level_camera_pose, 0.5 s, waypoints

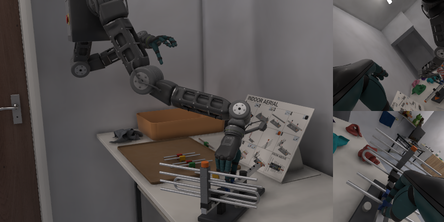R 183 477 1235, -1 100 -4, -56 -4 -82, 3, tips 15 34 124, 16 59 125, 7 45 63, -10 43 56. L -8 120 1974, 42 71 -56, -42 70 57, 96, tips 15 12 123, 21 -106 124, 4 -106 125, -13 -107 122. Base. Camera 579, -1 20 98, 100 4 0
R546619559499600496444496418003t500500500i500500500m500500500r500500500 L498530743542571444458570557096t500500500i500500500m500500500r500500500 B500500500

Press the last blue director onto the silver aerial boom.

R546622559499600496444496418000t502520493i503482492r499501499
